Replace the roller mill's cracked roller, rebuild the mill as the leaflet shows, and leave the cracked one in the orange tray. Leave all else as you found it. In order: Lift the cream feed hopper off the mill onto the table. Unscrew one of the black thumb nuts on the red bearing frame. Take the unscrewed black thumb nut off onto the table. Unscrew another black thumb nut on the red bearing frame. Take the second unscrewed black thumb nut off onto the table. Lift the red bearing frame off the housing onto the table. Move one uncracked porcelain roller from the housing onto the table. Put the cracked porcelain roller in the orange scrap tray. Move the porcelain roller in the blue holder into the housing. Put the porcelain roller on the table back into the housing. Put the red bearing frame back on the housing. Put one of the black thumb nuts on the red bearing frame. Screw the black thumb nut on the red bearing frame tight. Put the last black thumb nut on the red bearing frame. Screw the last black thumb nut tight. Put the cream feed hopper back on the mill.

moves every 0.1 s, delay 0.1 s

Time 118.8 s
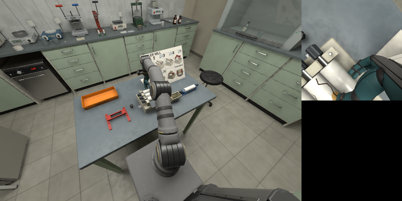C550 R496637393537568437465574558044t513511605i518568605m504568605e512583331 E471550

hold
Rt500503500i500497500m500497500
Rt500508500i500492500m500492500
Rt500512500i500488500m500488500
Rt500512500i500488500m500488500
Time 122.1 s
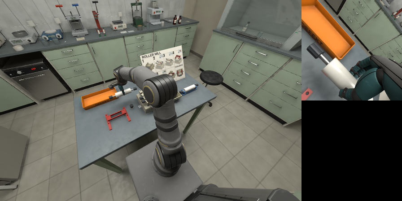C550 R446629378509599489451514586029t513519605i517560605m504561605e508557305 E471550

R453538485512499508500
R469547491508499505500
R484551496
R494544499502500501500
R498534501
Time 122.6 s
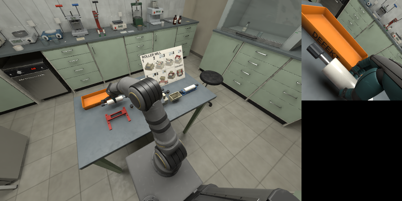C550 R431646373501600503449498586029t513519605i517560605m504561605e497560304 E471550

R500522501
R501514501
hold
hold
hold
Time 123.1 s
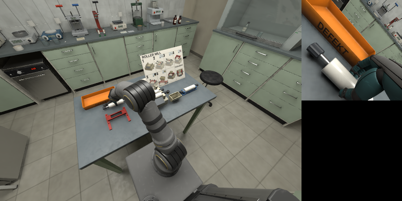C550 R431653373501600503450497586028t513519605i517560605m504561605e492563305 E471550

R500499501
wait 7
Rt506544476i499469487m500482493
Rt502524493i500484496m500491498
Rt500499500i499500500m501500500
Ri499501500m501501500
R501500500t500499500i500502500m500502500
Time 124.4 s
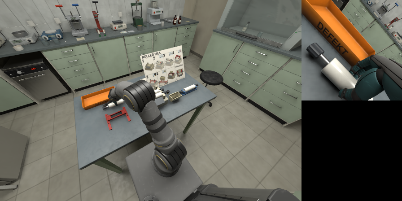C550 R431653373501600503450498586030t513518605i518561606m503561606e492563305 E471550

Rt500499500i500502500m500502500
Rt500498500i500503500m500503500
Rt500491499i500508500m500508500
Ri500506500m500506500
Rt500496500i500503500m500503500
